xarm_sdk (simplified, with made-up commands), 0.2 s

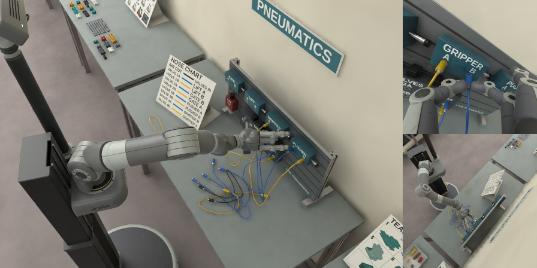R 828 98 276, 96 14 -24, 25 -83 50, 6, tips 0 -17 159, 30 95 177, 0 12 161, -30 95 176. Base. Camera 299 -835 1515, 14 63 -76, 97 -24 -2
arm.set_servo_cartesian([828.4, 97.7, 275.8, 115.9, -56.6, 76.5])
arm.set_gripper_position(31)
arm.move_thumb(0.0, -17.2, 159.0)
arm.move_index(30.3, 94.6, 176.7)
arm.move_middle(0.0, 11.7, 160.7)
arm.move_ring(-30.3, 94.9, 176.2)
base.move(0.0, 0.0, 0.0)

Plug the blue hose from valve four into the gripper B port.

arm.set_servo_cartesian([840.1, 102.0, 278.2, 115.0, -56.7, 77.4])
arm.set_gripper_position(0)
arm.move_thumb(0.0, 6.7, 143.0)
arm.move_index(30.3, 94.1, 176.7)
arm.move_middle(0.0, -22.5, 133.8)
arm.move_ring(-30.3, 94.4, 175.8)
base.move(0.1, 0.0, 0.0)
